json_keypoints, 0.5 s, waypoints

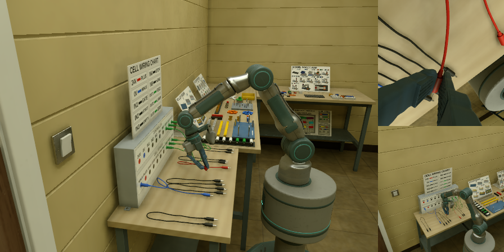R 440 203 80, -39 -2 -92, -72 -61 32, 9. Base. Camera 125 1365 716, 30 -89 -34, -95 -32 0
{"arm": {"points": [487.2, 205.4, 190.1, 450.3, 211.8, 75.3, 429.7, 194.4, 84.5]}, "base": [0.0, 0.0, 0.000]}

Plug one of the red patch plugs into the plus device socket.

{"arm": {"points": [510.1, 229.6, 194.9, 488.4, 258.1, 79.8, 465.0, 257.0, 86.5]}, "base": [-0.1, 0.0, 0.000]}
